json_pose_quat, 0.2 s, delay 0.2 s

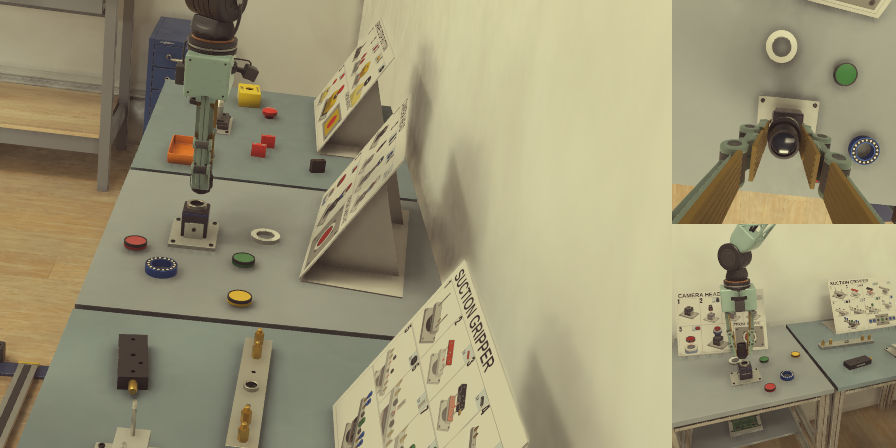R 685 -481 135, 2 -1 -100, -100 3 -2, 42. Camera -1136 -577 856, 91 -9 -40, -3 -99 14
{"arm": {"position": [0.685, -0.481, 0.135], "rotation": [0.002, -0.695, 0.719, -0.009], "gripper": 0.042}}

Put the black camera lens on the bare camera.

{"arm": {"position": [0.680, -0.476, 0.132], "rotation": [-0.001, -0.698, 0.716, -0.001], "gripper": 0.032}}
